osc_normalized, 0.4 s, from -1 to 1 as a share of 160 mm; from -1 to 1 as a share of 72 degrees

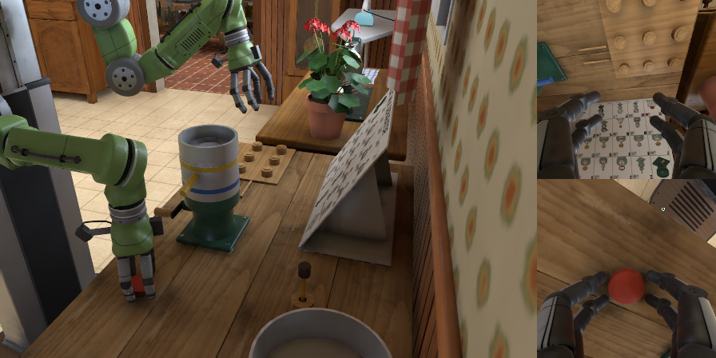R 447 -164 11, 0 1 -100, -63 78 0, 51, tips 18 -34 147, 18 34 146, -18 34 146, -18 -34 147. L 438 342 206, 34 0 -94, 0 100 0, 69, tips 19 43 146, 18 -43 146, -18 -43 146, -18 42 146. Base. Camera 924 -623 574, -37 79 -48, 90 43 1

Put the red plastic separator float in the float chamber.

[0.000, 0.000, 0.000, 0.000, 0.000, 0.000, 0.68, 0.000, 0.070, -0.001, 0.000, -0.070, -0.003, 0.000, -0.070, -0.003, 0.000, 0.074, 0.000, 0.000, 0.000, 0.000, 0.000, 0.000, 0.000, -0.11, 0.000, 0.000, 0.000, 0.000, 0.000, 0.000, 0.000, 0.000, 0.000, 0.000, 0.000, 0.000, 0.000, 0.000, 0.000]
